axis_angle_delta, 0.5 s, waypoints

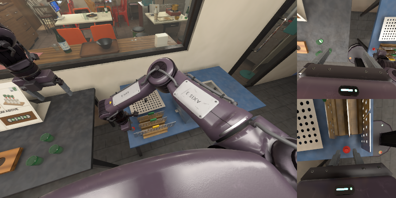R 404 33 70, 1 -26 -97, -100 -4 0, 40. L 514 331 361, 0 0 -100, 0 -100 0, 110. Base. Camera 128 -15 721, 58 -15 -80, -24 -97 0

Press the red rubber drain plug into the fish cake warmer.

right position: 0.0 0.0 -0.7; rotation: 0.84 -0.46 0.28 0.1
left position: 0.0 0.0 0.0; rotation: 0.80 -0.60 0.06 0.1
base: 0.0 0.0 0.0
